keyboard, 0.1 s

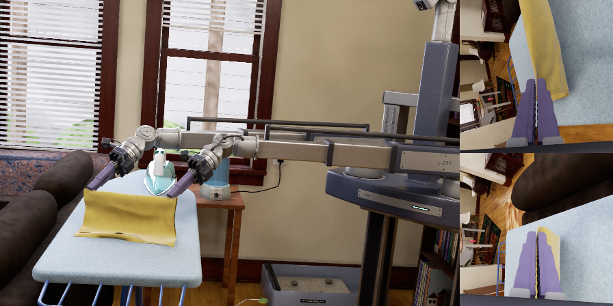R -352 389 1488, -48 53 -70, 5 81 58, 2. L -128 388 1468, -54 52 -66, 17 83 53, 2. Camera 1373, 1 17 98, 100 -8 0

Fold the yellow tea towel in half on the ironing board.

R> f10 w8 i3 x2 L> d1 f9 w8 i4 z2
